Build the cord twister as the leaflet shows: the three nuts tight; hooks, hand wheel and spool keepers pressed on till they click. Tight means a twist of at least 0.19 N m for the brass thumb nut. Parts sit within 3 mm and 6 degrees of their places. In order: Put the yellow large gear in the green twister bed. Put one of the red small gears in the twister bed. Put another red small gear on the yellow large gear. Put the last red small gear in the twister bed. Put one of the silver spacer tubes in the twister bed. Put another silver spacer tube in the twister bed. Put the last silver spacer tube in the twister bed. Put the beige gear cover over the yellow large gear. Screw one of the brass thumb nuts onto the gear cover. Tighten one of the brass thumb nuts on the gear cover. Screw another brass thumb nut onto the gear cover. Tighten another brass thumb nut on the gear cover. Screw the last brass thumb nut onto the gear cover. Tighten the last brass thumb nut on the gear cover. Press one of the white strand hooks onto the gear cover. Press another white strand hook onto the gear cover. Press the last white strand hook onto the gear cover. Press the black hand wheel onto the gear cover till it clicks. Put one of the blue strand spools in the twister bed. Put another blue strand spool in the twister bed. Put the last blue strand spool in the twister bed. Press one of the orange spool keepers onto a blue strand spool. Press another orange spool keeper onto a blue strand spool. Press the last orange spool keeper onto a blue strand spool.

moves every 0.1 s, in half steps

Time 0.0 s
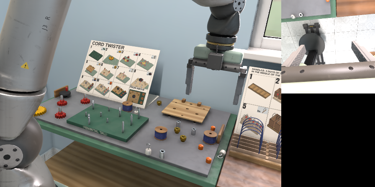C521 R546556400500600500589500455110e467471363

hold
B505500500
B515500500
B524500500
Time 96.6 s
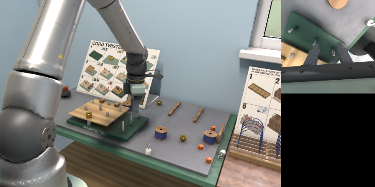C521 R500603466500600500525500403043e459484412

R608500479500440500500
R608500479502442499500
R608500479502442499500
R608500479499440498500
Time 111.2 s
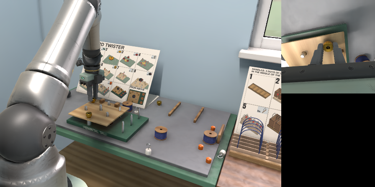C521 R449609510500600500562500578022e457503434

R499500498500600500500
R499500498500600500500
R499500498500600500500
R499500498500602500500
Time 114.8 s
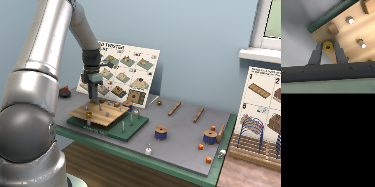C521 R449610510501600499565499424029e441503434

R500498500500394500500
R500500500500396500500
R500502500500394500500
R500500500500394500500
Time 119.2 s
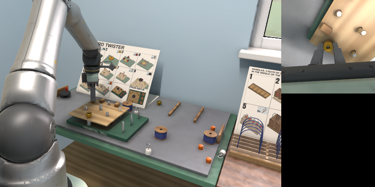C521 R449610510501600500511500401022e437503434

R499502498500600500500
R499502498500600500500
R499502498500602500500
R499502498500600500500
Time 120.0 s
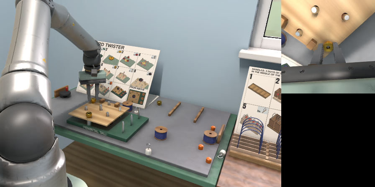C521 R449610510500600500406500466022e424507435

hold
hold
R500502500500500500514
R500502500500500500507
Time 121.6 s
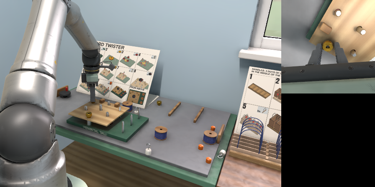C521 R449610510501600500531500405029e437503434

R500500500498394501500
R503500501500394500500
R500500500500392500500
R500500500498392501500
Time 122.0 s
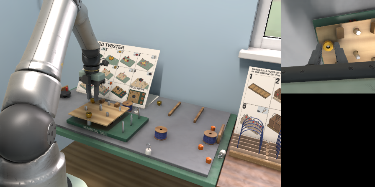C521 R449610510501600500591499459029e444502434

R500500500498394501500
R500500500500394500500
R500500500500394500500
R500500500500394500500
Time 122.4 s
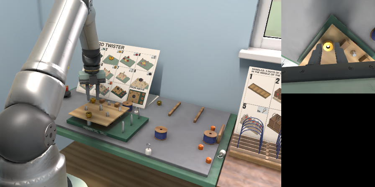C521 R449609510501600500592499539029e452503434

R500502500500394500500
R500500500500394500500
R500500500498394501500
R500500500498392501500
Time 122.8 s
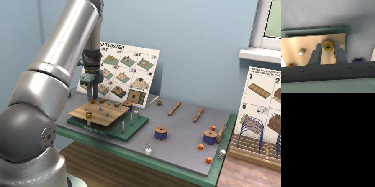C521 R449610510500600500533500594029e460504433

R500500500500392500500
R500500500500394500500
R500504500500418500500
R500514500500462500500
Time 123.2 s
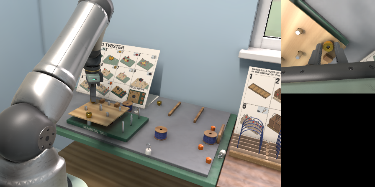C521 R449610510500600500466500594029e467507433

R497514499
R498508501
R500502500500500500471
hold
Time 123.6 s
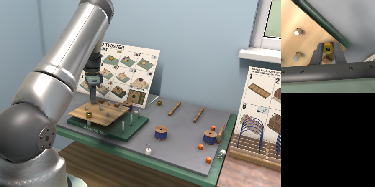C521 R449612510500600500465500594022e467508434

hold
hold
R500500500500526500500
R500500500502570499500
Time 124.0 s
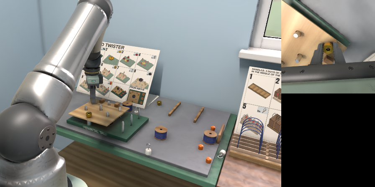C521 R449612510500600500481500598022e466507434

R500500500502598499500
R500500500500604500500
R502500499500606500500
R502500499502608499500
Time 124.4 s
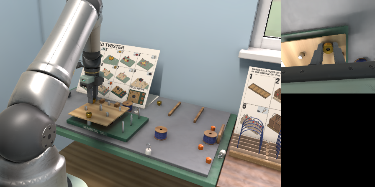C521 R449612510500600500558500581022e459505434

R502500499502606499500
R501500497500606500500
R501500497500606500500
R501500497500606500500
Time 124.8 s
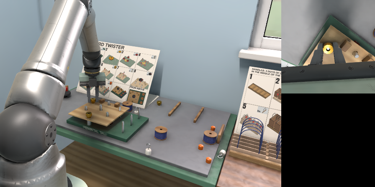C521 R449612511500600500599500513022e451504435

R501500497500606500500
R499500498500606500500
R499500498499606498500
R499500498499608498500
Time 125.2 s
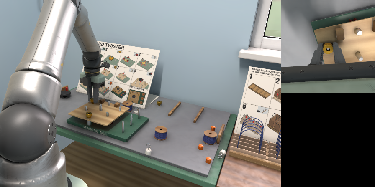C521 R449612510500600500577500436022e444504435

R499500498500608500500
R499500498500608500500
R499500498500610500500
R500500500500608500500
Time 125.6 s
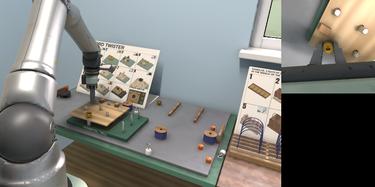C521 R449612510500600500505500400024e436504435

R502500499500608500500
R502500499500608500500
R499500498500584500500
R499500498499540498500
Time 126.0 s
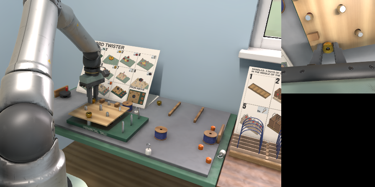C521 R449612510500600500441500419024e430506436

hold
hold
R499502498500498500514
R499502498500498500506
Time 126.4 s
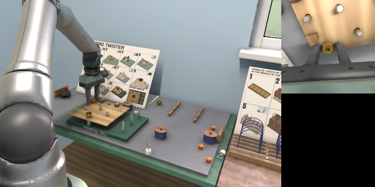C521 R449612510500600500440500420038e429506436

R500496500
R504476499
R514458500501502502500
R547460503505510508500
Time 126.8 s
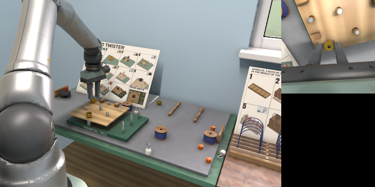C521 R451606510499600501439500421029e430504434

R584474505510518512500
R606486505513522516500
R609496505515522516513
R610500511516522513500
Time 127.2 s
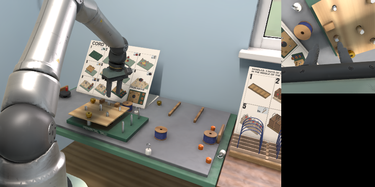C521 R475603512489599512426500432042e445501433

R609498517516524513500
R609498527518524512500
R608498534518524512500
R604498542519522511500
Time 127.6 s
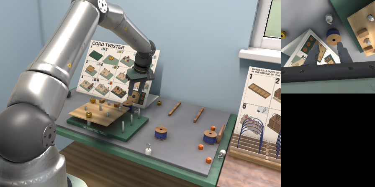C521 R499603519483595527415500447042e462506435

R604498546521522510500
R603498552520524508500
R599504557520524508500
R586526551517520508500
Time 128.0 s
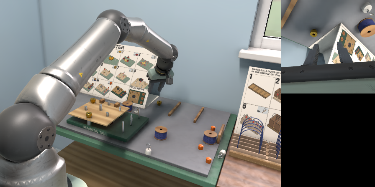C521 R521604530482588544407500463042e478519437

R570548540515516505500
R541556526510510501500
R514550510
R502528503
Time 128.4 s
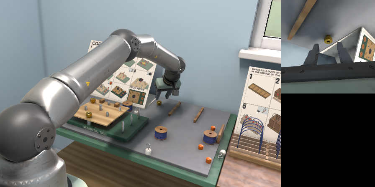C521 R529615535484585549405500468042e486532439

R498510501
hold
hold
R497512509
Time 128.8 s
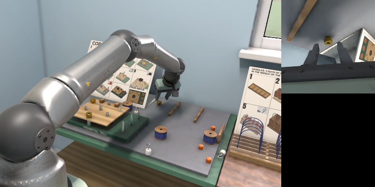C521 R529615535484585550405501469042e486533439

R493526519501500502500
R493534522
R494530520
R495524518
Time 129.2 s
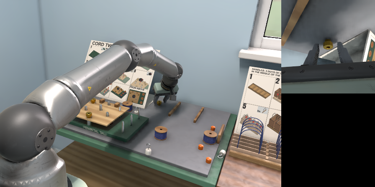C521 R527622540483585550405500468042e487541441

R496518512
R497508507
hold
R500500500
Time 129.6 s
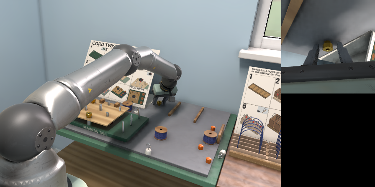C521 R527624541484585550405500468042e487544442

R502500499500500500460
R500500500500500500460
R500500500500500500462
hold
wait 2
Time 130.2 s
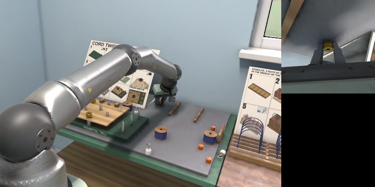C521 R527624541484585550405500468022e487544442

R500480500
R500456500
R498428497
R494412487498498501500e480438492
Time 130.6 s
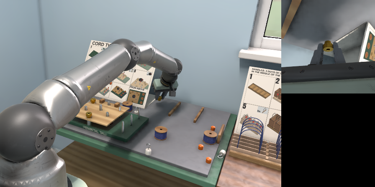C521 R527615541484585550405500468022e486538441

R478418459500492500500
R459444431500488500500
R446472411498486501500
R440492405498482501500
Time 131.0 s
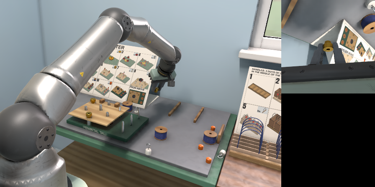C521 R519601527480585549408500461022e479514434

R432500408498482501500
R424502413498482501500
R412502424500480500500
R404502434500482500500
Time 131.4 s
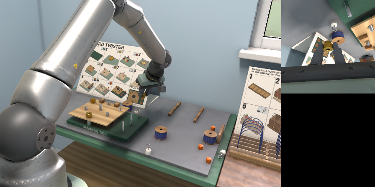C521 R502601508473585546414501449022e474498423

R401504443498482501500
R405508450498482501500
R428516463498488501500
R454520477498492501500
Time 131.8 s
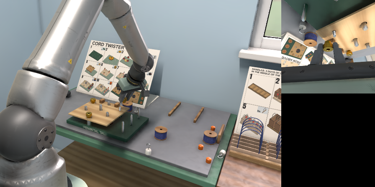C521 R483603497468585542420500439022e468490417

R477514491
R493504497
hold
hold
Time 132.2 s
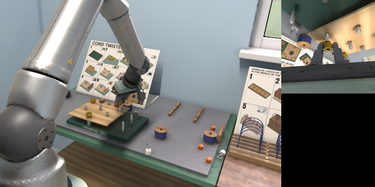C521 R480605495467585541422500438022e468490417

R503506501
R503512501501500497500
R500514500
R499514498500500500500
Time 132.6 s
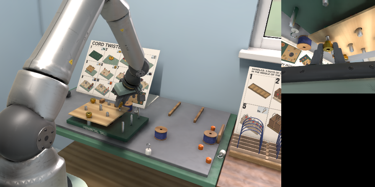C521 R480607495468585541422501438022e469491418

R500518500
R501518502
R500510500
R500502500
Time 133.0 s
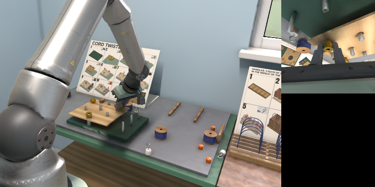C521 R480610495468585541422500438022e470492419

hold
hold
R500502500500500500515
R500502500500500500510
hold
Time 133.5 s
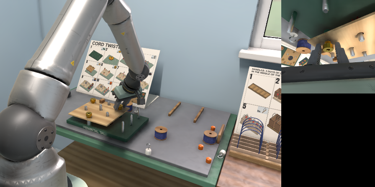C521 R480611495468585541422500438032e470492419

hold
R500500500494500494500
R502500499481500486500
R499498498466500474500
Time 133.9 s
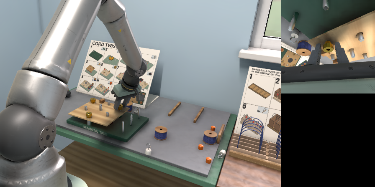C521 R480611495474591532422500438032e466492421

R502498499453500464500
R502496499451500462500
R503494498462500468500
R503494498479476478500
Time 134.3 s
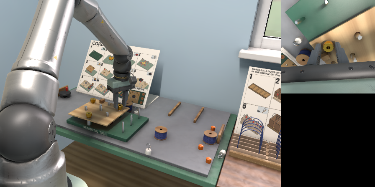C521 R481609495498600503424500436032e445497430

R502498499491432489500
R502500499498404497500
R500500500500396500500
R500500500500394500500
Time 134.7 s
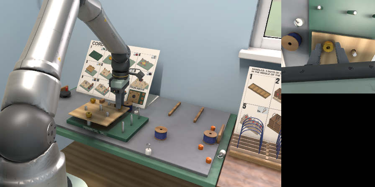C521 R481609495500600500486500401032e448497429

R500500500500394500500
R500500500500396500500
R500500500500396500500
R500500500500394500500
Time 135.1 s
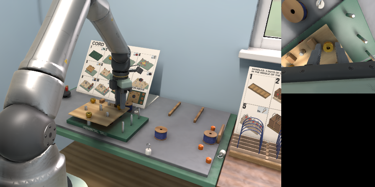C521 R481609495500600501563500422032e456495427

R500500500500394500500
R500500500499394498500
R500500500499394498500
R500500500498396501500
